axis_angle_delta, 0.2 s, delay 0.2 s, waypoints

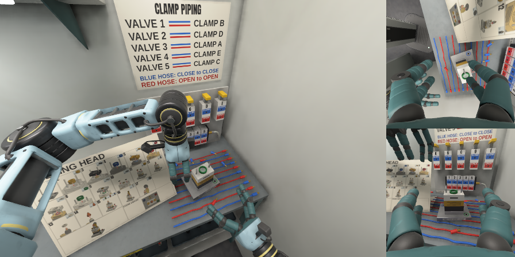R 358 -66 1011, 77 64 7, 64 -77 0, 112, tips 19 -66 131, 19 66 131, -19 66 131, -19 -66 131. L 389 97 1105, 1 0 -100, 94 33 1, 64, tips 19 40 131, 19 -40 131, -19 -40 131, -19 40 131. Base. Camera 138 11 1478, 77 13 -62, 16 -99 0

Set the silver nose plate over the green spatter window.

right position: -0.1 0.1 0.1; rotation: -0.44 -0.75 0.50 0.6; thumb: 0.0 0.0 0.0; index: 0.0 0.0 0.0; middle: 0.0 0.0 0.0; ring: 0.0 0.0 0.0
left position: -0.1 0.1 0.0; rotation: 0.37 0.44 -0.82 0.6; gripper: 6.4; index: 0.0 0.0 0.0; middle: 0.0 0.0 0.0; ring: 0.0 0.0 0.0
base: -3.2 4.4 -0.2
